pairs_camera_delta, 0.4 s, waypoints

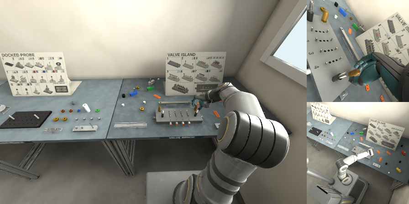R 261 29 676, 1 73 69, -41 -62 67, 27, tips 12 19 105, 18 59 106, 4 58 105. Base. Camera 552, 0 -72 -69

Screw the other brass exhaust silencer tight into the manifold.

position x=+2 y=+0 z=+0 rotation rx=+0.0 ry=-44.0 rz=-41.5 grip=-1 thumb thumb_x=+0 thumb_y=+0 thumb_z=+0 index index_x=+0 index_y=+0 index_z=+0 middle middle_x=+0 middle_y=+0 middle_z=+0
